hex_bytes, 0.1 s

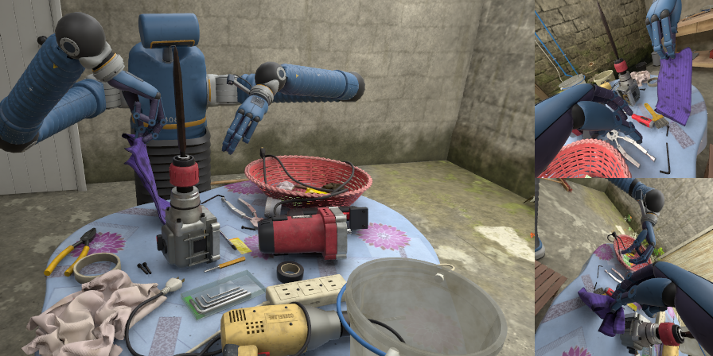R -273 258 853, 0 100 0, 89 0 46, 0, tips 15 33 144, 24 49 142, 7 49 142, -9 36 58. L -85 310 969, -42 89 -20, -3 21 98, 34, tips 15 -16 145, 24 -66 142, 6 -66 142, -9 -31 71. Camera 1203, 2 38 93, 100 -4 0

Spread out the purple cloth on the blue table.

8007FA787800800800FFF800800800800800800800800800800800800800800800800800800B3D800800800800800800800800800800800800
